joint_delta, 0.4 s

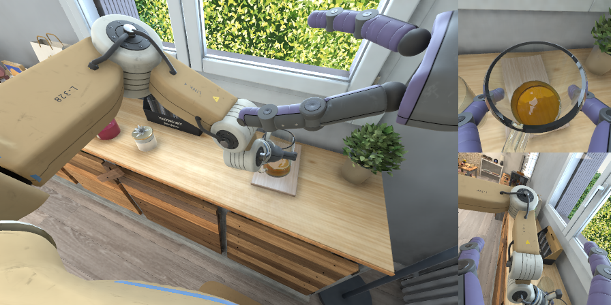R joints 95 25 -44 134 -61 -14 -161, 300 54 512, 27 94 -20, 92 -19 34, 126, tips 0 -74 146, 0 74 147. L joints 101 9 -120 103 -47 -48 -98, 530 64 167, 78 -20 -60, -15 -98 13, 86, tips 0 53 146, 0 -49 147. Torso joints 552. Camera 94 32 591, 63 28 -73, 40 -92 0

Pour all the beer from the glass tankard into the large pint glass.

R499500500500501500499500 L497505498501513498490485t500471497i500544490
